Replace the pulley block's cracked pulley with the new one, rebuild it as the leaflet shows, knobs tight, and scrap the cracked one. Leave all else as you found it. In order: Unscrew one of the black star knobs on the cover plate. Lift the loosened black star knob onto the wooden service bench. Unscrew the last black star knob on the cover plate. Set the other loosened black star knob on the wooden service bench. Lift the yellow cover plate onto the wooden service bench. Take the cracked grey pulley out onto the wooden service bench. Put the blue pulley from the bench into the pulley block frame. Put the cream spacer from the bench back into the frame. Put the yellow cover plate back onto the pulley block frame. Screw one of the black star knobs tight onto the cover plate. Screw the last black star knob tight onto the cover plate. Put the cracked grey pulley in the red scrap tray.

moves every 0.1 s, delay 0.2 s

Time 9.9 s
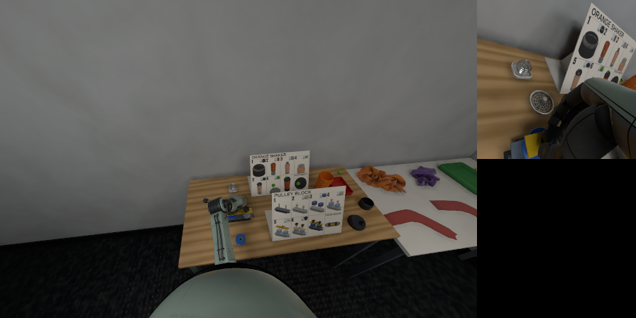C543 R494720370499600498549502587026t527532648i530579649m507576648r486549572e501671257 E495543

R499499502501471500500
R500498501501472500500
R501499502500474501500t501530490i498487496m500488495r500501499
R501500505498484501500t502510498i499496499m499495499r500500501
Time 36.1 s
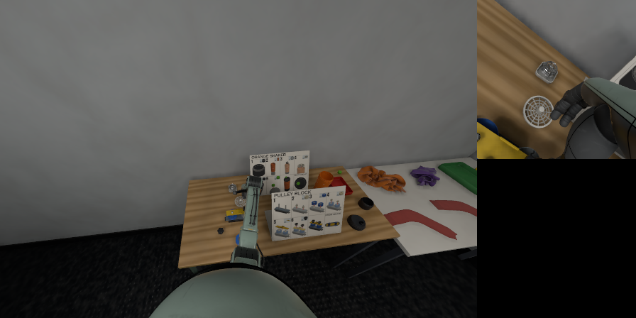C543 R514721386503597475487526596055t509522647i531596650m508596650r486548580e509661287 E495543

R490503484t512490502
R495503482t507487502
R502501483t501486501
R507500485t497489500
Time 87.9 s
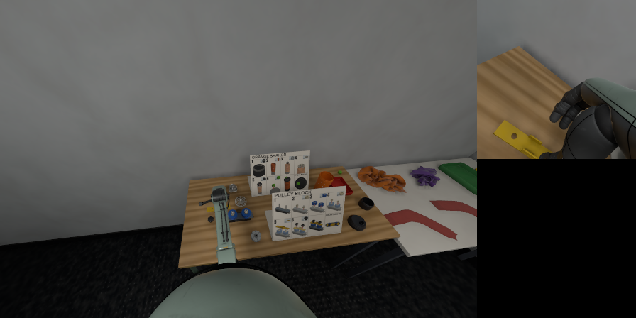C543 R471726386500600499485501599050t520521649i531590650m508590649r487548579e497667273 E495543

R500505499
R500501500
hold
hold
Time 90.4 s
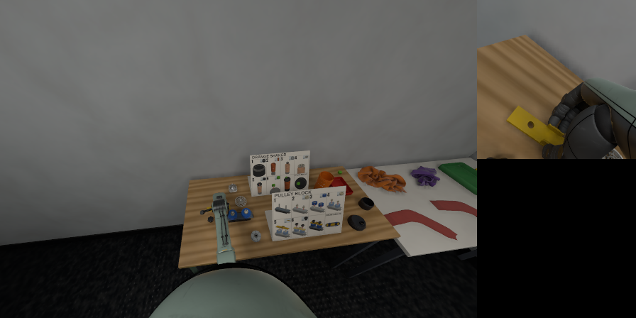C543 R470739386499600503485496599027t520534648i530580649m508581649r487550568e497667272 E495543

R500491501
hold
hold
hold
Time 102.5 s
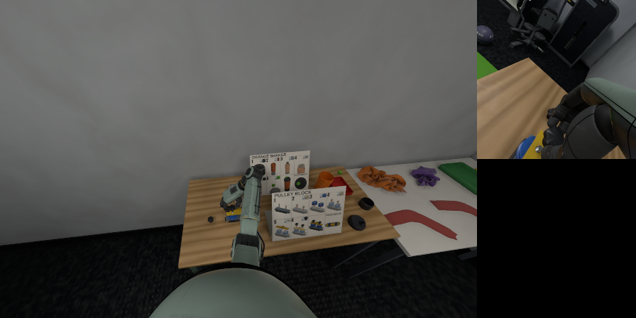C543 R495712368501600500404501472028t520532649i530578650m508580650r487551567e511655297 E495543

R500505500
hold
hold
hold
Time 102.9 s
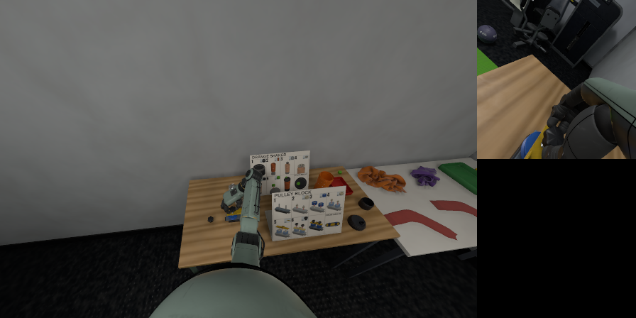C543 R495716369501600500404501472028t519532649i531578650m508580650r487551567e511655298 E495543

R500501500
R500502500
R499505501
R499508501
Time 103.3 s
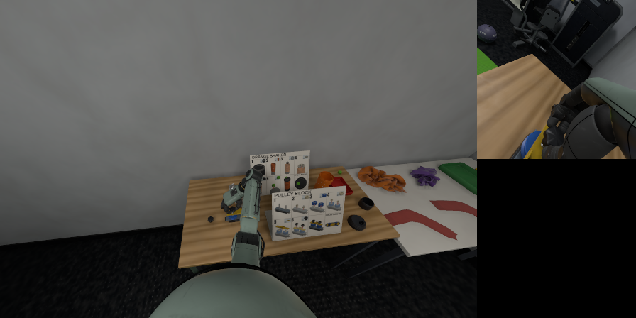C543 R495716369501600500404501472028t519532649i531578650m508580650r487551567e511655298 E495543

hold
hold
R501500500
hold
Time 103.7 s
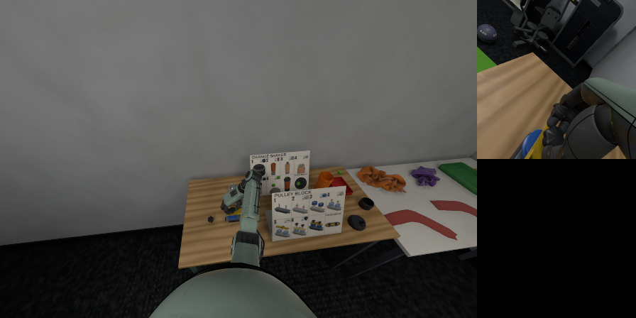C543 R495718369501600500404501472028t519532649i532578650m508580650r487551567e511655298 E495543

R500500500500503500500t503530490i497485496m499484494
R500500500500518500500t504539485i496480494m499480492
R500500500500535500500t505540484i497480493m499479491
R500500500500543500500t504541484i497478493
R500500500500544500500t504540484i497479493
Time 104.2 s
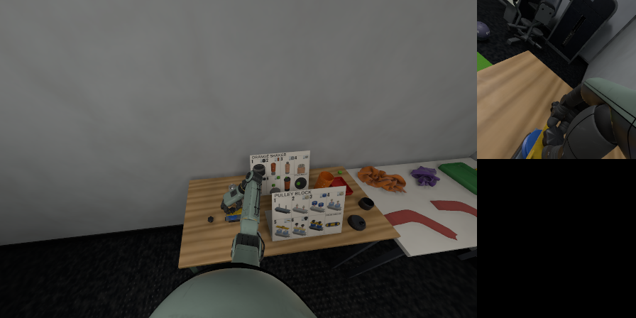C543 R495718369501600500400501491027t519532648i531578650m508580650r487551567e511659290 E495543

R500501500501544500500t504538485i496480493
R500501500501542500500t505536486i497481493m500481492
R500500500501539499500t504535488i497482494m500482493
R500500500500536499500t504533488i497483494
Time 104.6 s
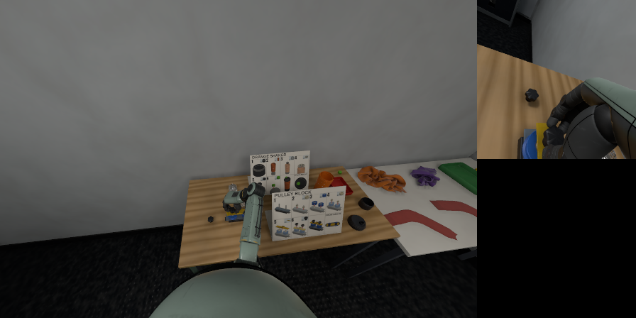C543 R495718369500600499416501554027t519533648i531578650m508580650r487551567e508667271 E495543

R500501500500534500500m499483493
R500501500501532500500t505532489i497484495
R500500500501530499500
R500501501500528499500t504526492i498487496m499486495
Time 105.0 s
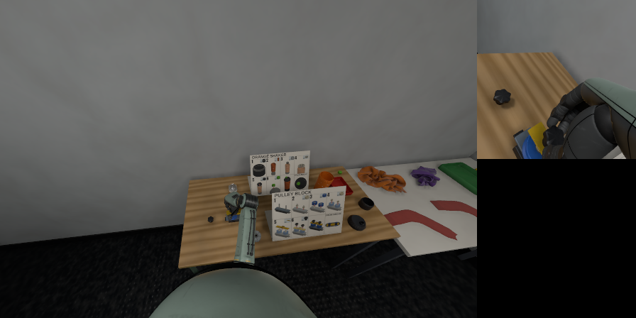C543 R494718369499600498456501590027t519532649i531578650m508580650r487551567e505670259 E495543

R500501503498518499500t501510498i499495499m500495499
R501502505495506499500t499500500i499500500m500501500
R500504509491501499500t499500500i500501500
R500506512488500498500t500501499i500502500m500502500
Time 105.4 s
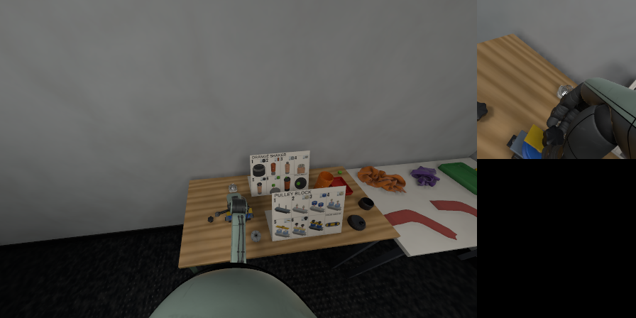C543 R494718370500600495487505599030t519529649i531578650m508579650r487551567e504671258 E495543

R500507514487499498500t500503499m500502500
R498507513487499498500t499504499i500503500m500503500
R493504511492500499500t499506499i500507500m500506500r500499503
R488502509t500507499i500509500m500508500r500497507
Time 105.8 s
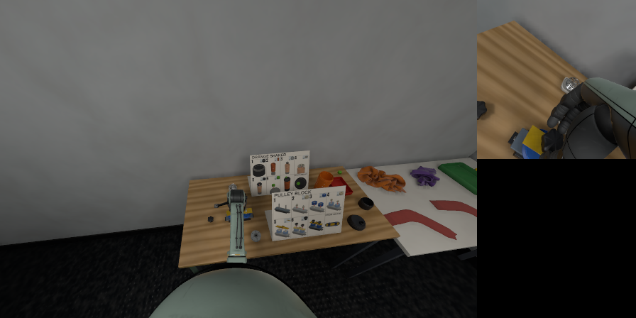C543 R494721374503597477488524596044t519518649i531580650m508582650r487551567e503667273 E495543

R488501510500499500500t502508499i500510500m500510500r500497508
R490500513t503507499i499510500m500510500r500498507
R494499517t501510499m500506500r500500505
R499499519t499512499r500500504
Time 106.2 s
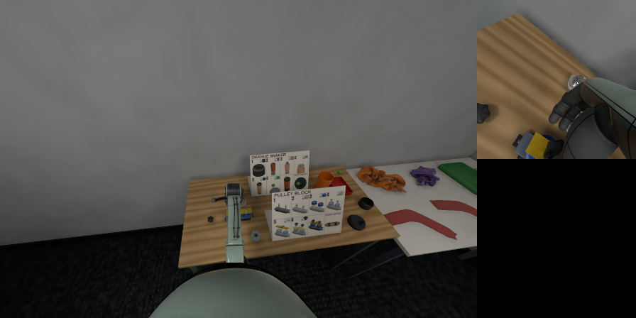C543 R490721376503596474488526596063t521510649i531592650m508593650r487548576e501666278 E495543

R505499517t496513499
R511500514t492511499
R515500508t490507499
R517501503t487502499
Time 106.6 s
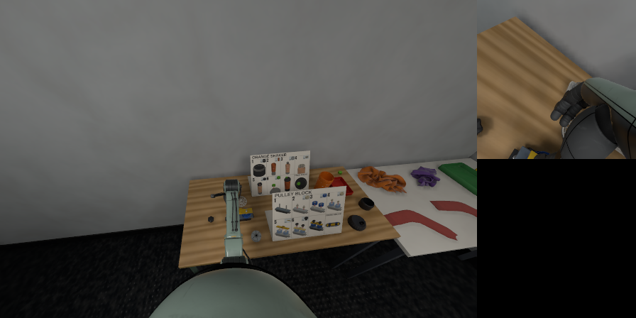C543 R490721382503597474489526596057t528519648i530595650m508596650r487548579e502663283 E495543

R515502497t489496500
R513502492t492491501
R509501488t496490501
R506501485t500489501
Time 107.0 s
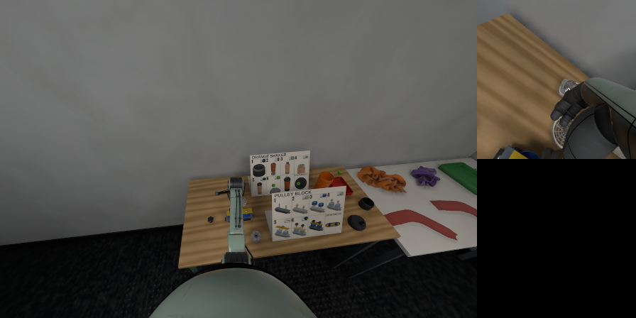C543 R496721382503597474488526596050t514527647i530595650m508596650r487548580e503663282 E495543

R501501485t503489501
R496501486t505490501
R490501488t507492501
R486500491t508494501
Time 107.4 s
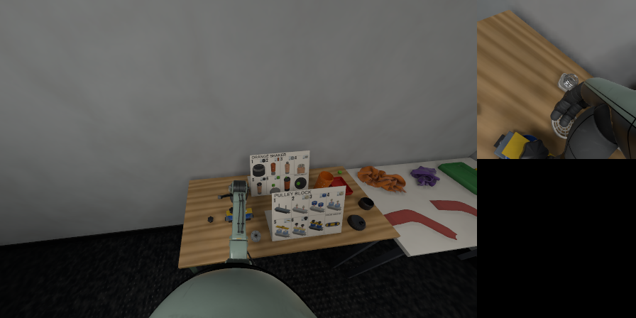C543 R497721378503597475488525596058t512519648i530595650m508596650r487548580e504665277 E495543

R485500496t509498501
R485500501t508502501
R486500507t507505500
R489499511t505507500
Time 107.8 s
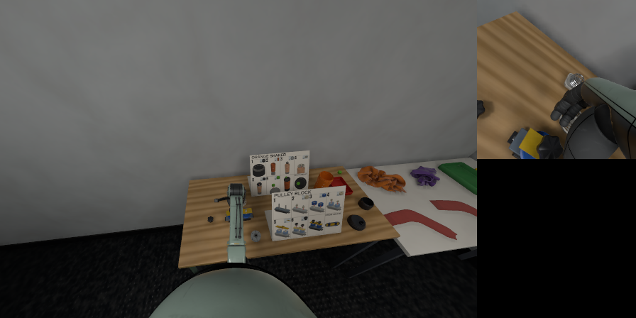C543 R492721375503597474488526596068t519508649i530595650m508596650r487548580e502666275 E495543

R493499513t503509500
R498499515t500510500
R504500515t497510500
R510500513t494510499
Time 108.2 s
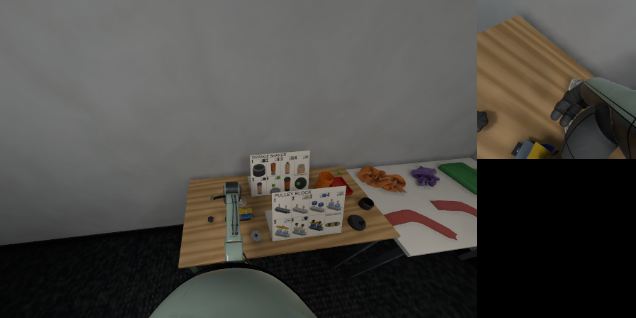C543 R489721380503597474488526596065t527512649i530595650m508596650r487548580e501664280 E495543

R515500509t491507499
R517501503t489502499
R517501497t488497500
R515501491t489492501
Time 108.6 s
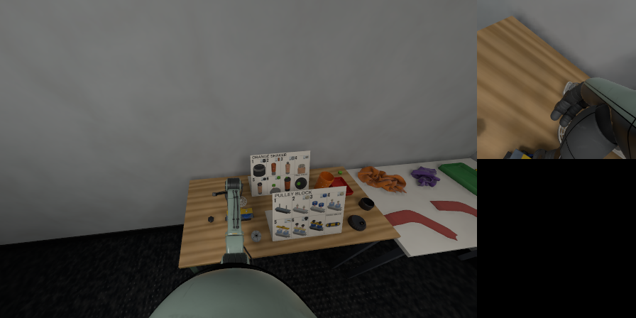C543 R493721383503597474489526596049t525527648i530595650m508596650r487548580e503663283 E495543

R511501486t492489501
R506501484t496486501
R500501484t501487501
R495502485t503489501
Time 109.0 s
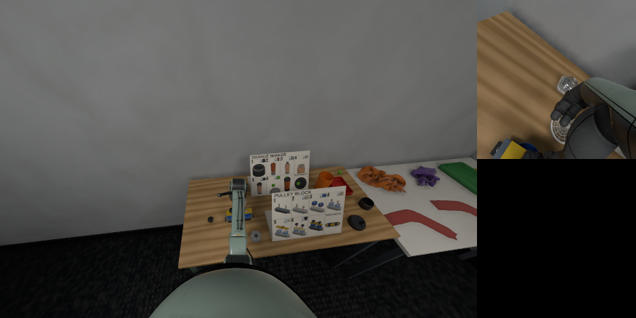C543 R497721380503597475488526596053t513524648i530595650m508596650r487548580e504664279 E495543

R490501488t505492501
R488500492t507496500
R491500495t508499500
Rt508502500
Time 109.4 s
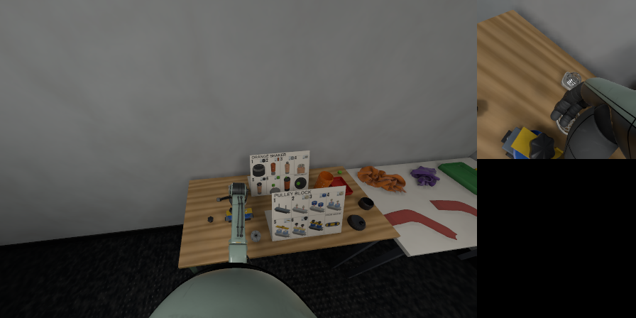C543 R495721375503597475488526596065t513511649i530595650m508596650r487548580e503666275 E495543

Rt505504500
Rt504506500
R499500501t502507500
R494500502t502508500
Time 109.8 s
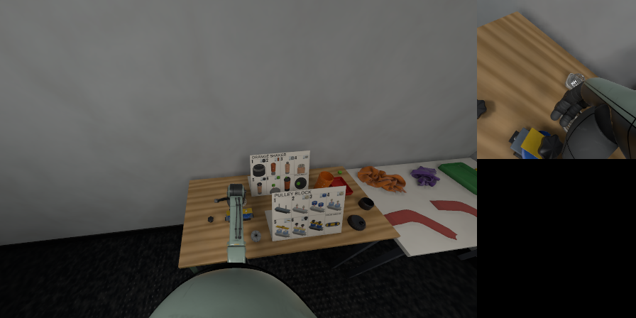C543 R494721374503597474488526596066t520510648i530595650m508596650r487548580e503666275 E495543

R489501504t501509500
R488500508t501509500
R490499512t500509500
R494500515t499510500
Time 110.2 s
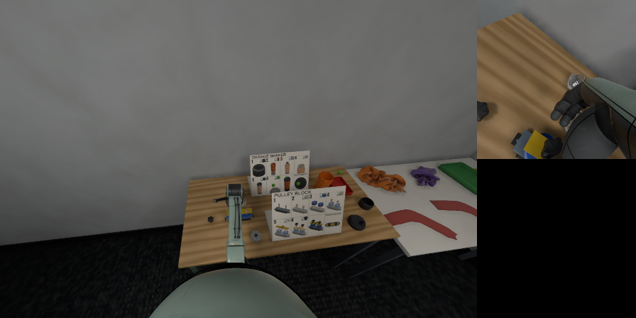C543 R490722375503597474488526596065t522512649i530595650m508596650r487548580e502666276 E495543

R500500516t497511500
R506500515t495510500
R511501513t492508499
R515501509t490504499
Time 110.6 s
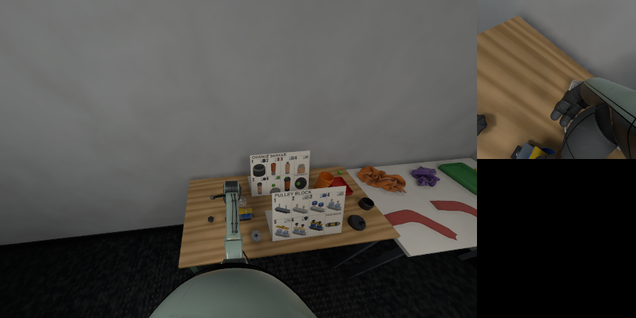C543 R489722380503597474488526596058t527518649i530595650m508596650r487548580e502664282 E495543

R516501503t489499499
R515501496t491495500
R513501491t493491500
R510501488t496488501
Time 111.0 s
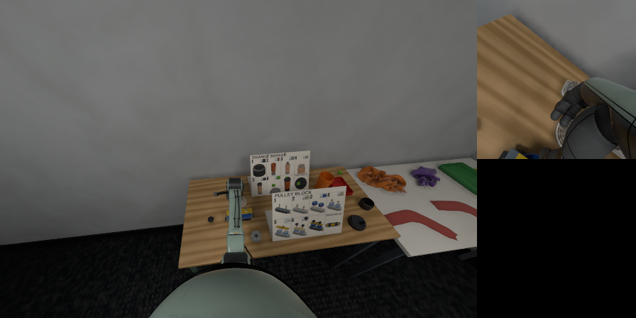C543 R494722383503597474488526596048t518528648i530595650m508596650r487548580e503663283 E495543

R507502485t499486501
R502502484t503486501
R496501485t505488501
R491501487t507492501
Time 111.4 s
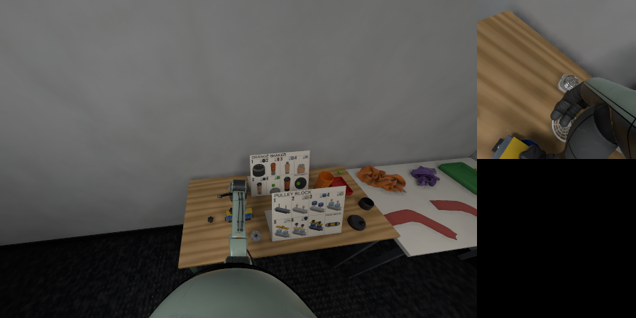C543 R497722379503597475488526596056t512520648i530595650m508596650r487548580e504665278 E495543

R488501491t509495501
R487501496t509499500
R486500501t508503500
R487500506t506505500
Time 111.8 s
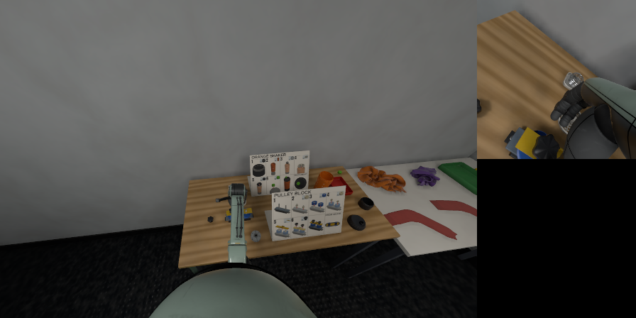C543 R493722375503597475488526596068t517508649i530595650m508596650r487548580e503666275 E495543

R490500510t504507500
R494500513t502509500
R498500515t499511500
R504500516t497512500
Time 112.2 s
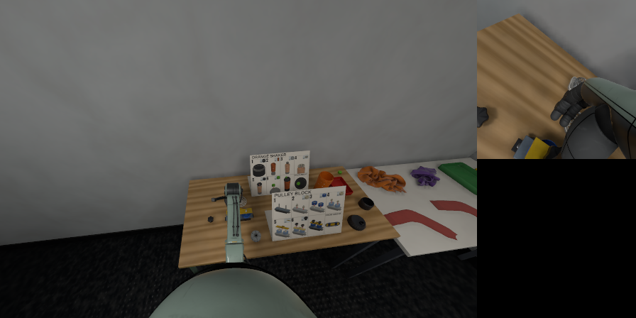C543 R489722377503597474488526596068t524508649i530595650m508596650r487548580e501665279 E495543

R510500514t494513500
R514500509t491510499
R517500504
R518501497t486499500
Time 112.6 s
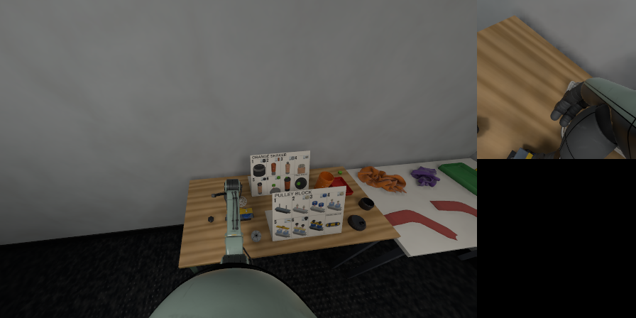C543 R491722383503597474489526596057t531520649i530595650m508596650r487548580e502663284 E495543

R515501492t489494500
R511501487t492491501
R506501485t496489501
R501502484t500488501
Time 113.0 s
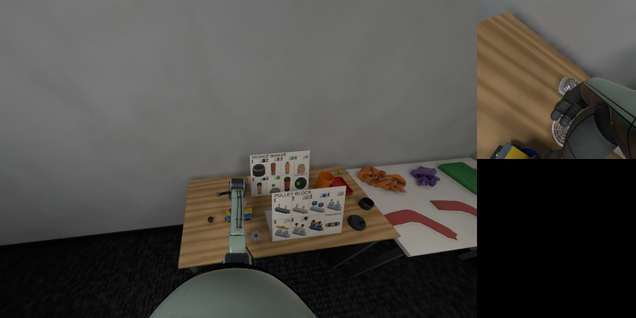C543 R496722382503597474488526596049t515527647i530595650m508596650r487548580e503664281 E495543

R496502485t503489501
R491501487t506490501
R488500490t508494501
R485501495t510497501
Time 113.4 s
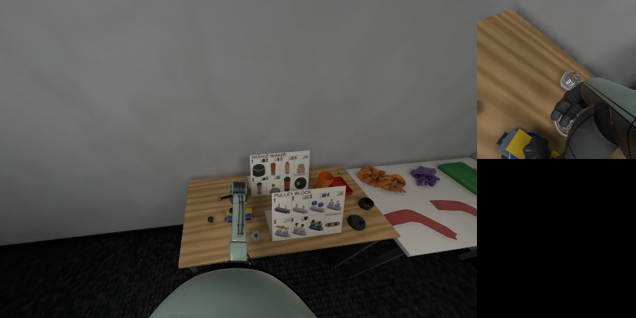C543 R496722376503597475488525596061t511516648i530595650m508596650r487548580e503666276 E495543

R484501500t510501500
R487496498t507504500
R492491493t505506500
R497486492501500500500t501506500
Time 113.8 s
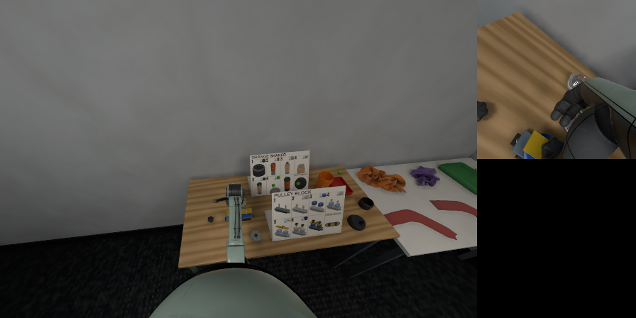C543 R491722375503597474488526596068t520509649i530595650m508596650r487548580e502666275 E495543

R501481495501498501500t498502500i500498500m500498500
R504484495505494502500t497504500i500495500m500495500
R507492494509489502500t497505500i500495500m500495500
R509497492511486503500m500496500
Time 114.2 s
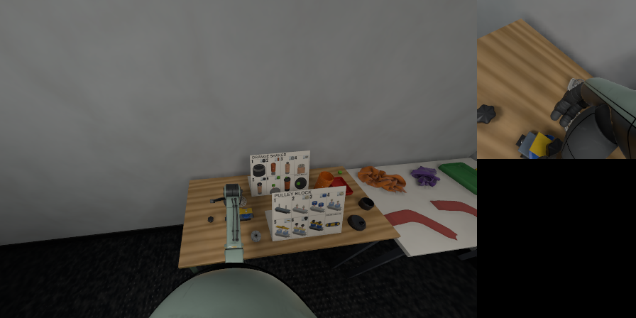C543 R490715372503597477485523596060t522515649i530594650m508595650r487548580e502668271 E495543

R509496492512486504500t499504500
R508497493510489503500t500501500i500498500m500498500
R506498495507492502500t501507499i500495499m500496499r500501498
R503499498503496501500t500502500i501500500m500500499r500501500
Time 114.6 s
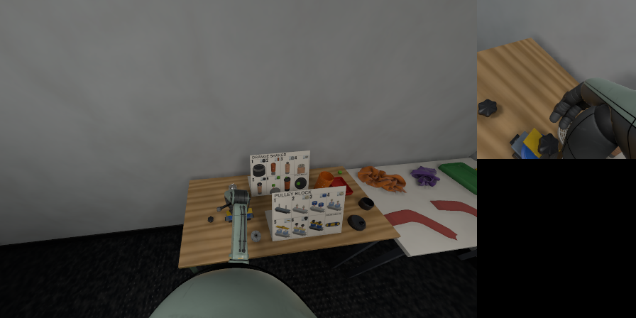C543 R493713370501600494466506594050t519520649i530590650m508590650r487548580e504670261 E495543

R501500501501499500500i500501500m500501500r500500501
hold
Ri500501500
R500500499
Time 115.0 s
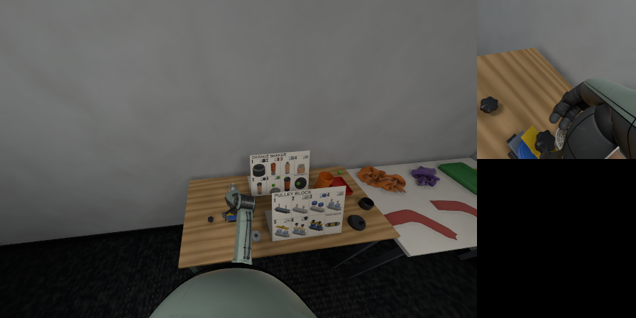C543 R495713369500600499460501592047t519523649i530589650m508589650r487548580e505670259 E495543

R500500499500497500500
R500501500500492500500
R500501500500488500500
R500501500499486500500
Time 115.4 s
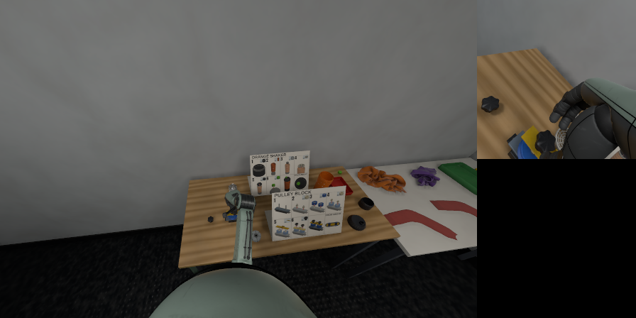C543 R495713369500600499455501589048t519522649i531590650m508590650r487548580e505670260 E495543

R500505500499487500500
R500509500500490501500t500501500i500499500m500499500
R500512500500494501500
R500512499500498500500
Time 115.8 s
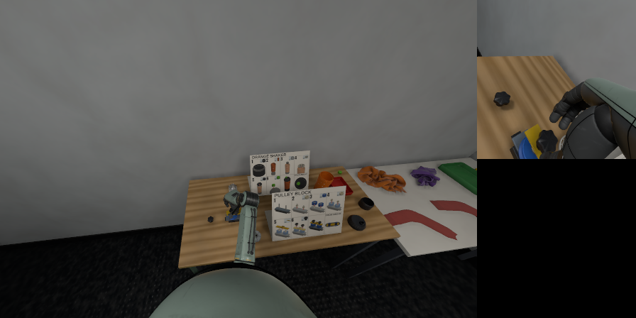C543 R494715369500600499439501579048t519523649i531590650m508589650r487548580e506669264 E495543

R500508499
hold
R500501500
Rt500502500i500499500m500499500
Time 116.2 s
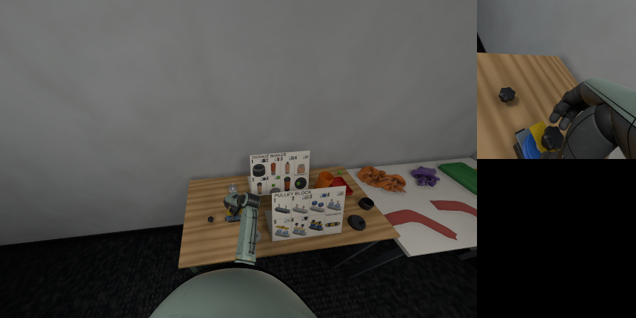C543 R495719369500600499438501578046t520523649i531589650m508589650r487548580e506669264 E495543

Rt500505500i500495500m500495500
Rt500508500i500492500m500492500
Rt500510500i500490500m500490500
hold
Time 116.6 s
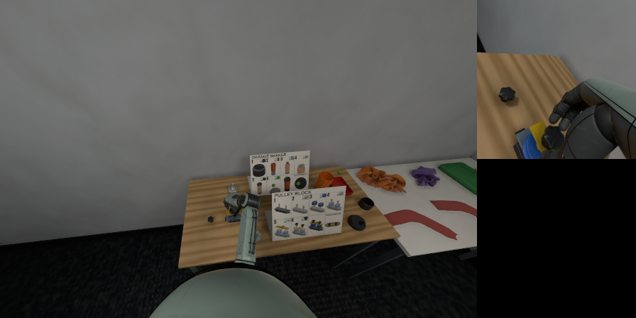C543 R495719369500600499438501578034t520529649i531582650m508582650r487548580e506669264 E495543

Rt501508498i499497499m500497499r500500499
Rt502524492i498491496m499491495r500500496
Rt504538485i498484494m499484492
R500499500500501500500t503532488i498486495m499485493r500500496
R499499501500509500500t503529490i498487496m500487495r500500497
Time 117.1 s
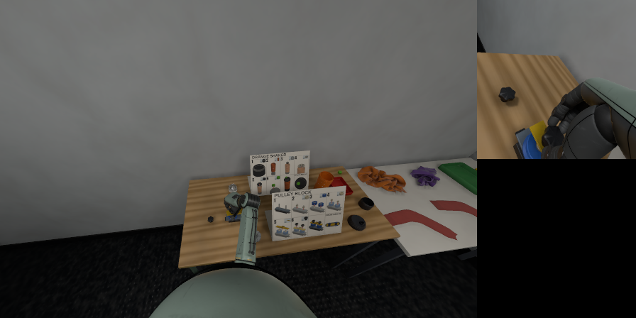C543 R495719369500600499438501578028t519532648i530580649m508580649r487548577e506669264 E495543

R499499501500518500500t504532488i498485496m500485494r500500497
R500499501500521500500t505537486i498483495m500483493r500500497
R500499501501521500500r500501497
R500499501501521500500i497484495r500501497
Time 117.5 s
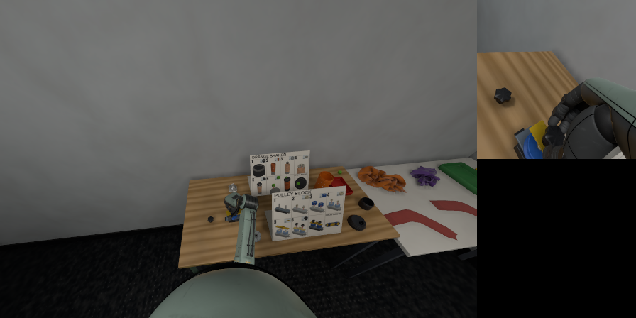C543 R494719369500600498452501588027t518533648i531579649m508580649r487548573e505670259 E495543

R501499501500522499500t509537485i497485495r500501497
R501499501500522499500
R502499501500522500500r500501498
R502499501500522500500
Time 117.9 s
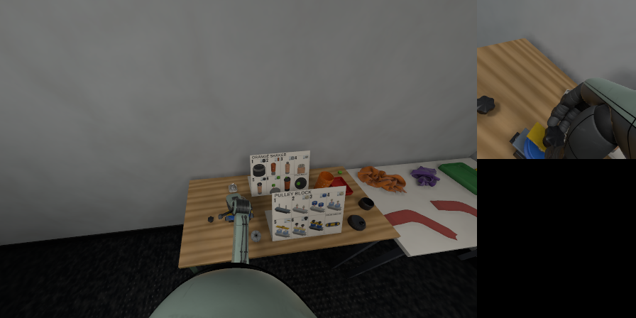C543 R494719369500600499486501599027t515533648i531578649m509581649r487550569e504671255 E495543

R501499501500521499500t512537485r500502499
R502499501500515499500
Rt517536486m498480492
R504499501
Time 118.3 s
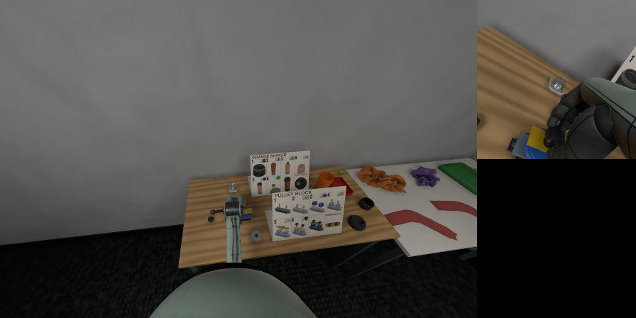C543 R494719369499600499513501599026t512534647i531576649m509582649r487552568e503671253 E495543

Rt518536486
Rt515529491i498490497m498483494
Rt504512497i499496499m499493498
Rt498500500i500501500m501500500
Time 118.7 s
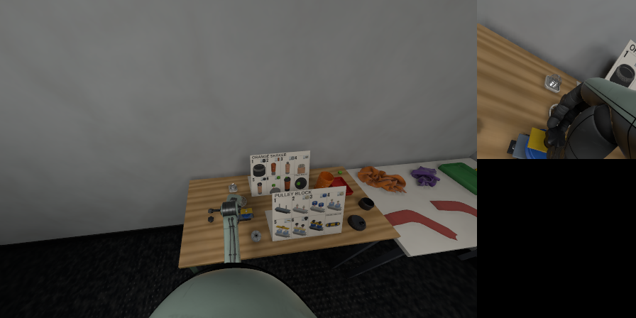C543 R494719369499600499513501599026t515534648i531576649m509582649r487552568e503671254 E495543

Rt498499500m501501500
Ri500501500m500501500
Rt498500499i499501500m500501500
Rt498499499i499502500m500503500
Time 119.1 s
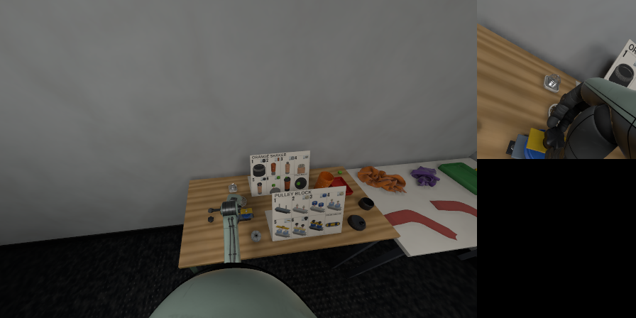C543 R494719369499600499515501599031t514531648i532578649m509583650r487552568e503671254 E495543

Rt500494499i499507500m500506500r500499503
Rt504490500i499513500m499509500r500497507
Rt506491501i499512500r500497508
Rt505496501i500505501m499503500r500498507
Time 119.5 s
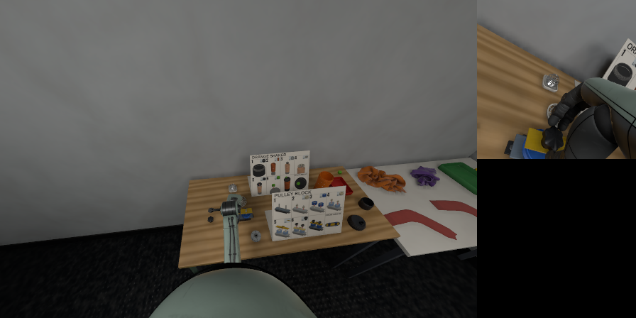C543 R494719369499600499515501599048t515523648i531589649m509591650r487549573e502671254 E495543

Rt503500501m500499500r500500505
Rm500498500r500500503
hold
Rr500500501
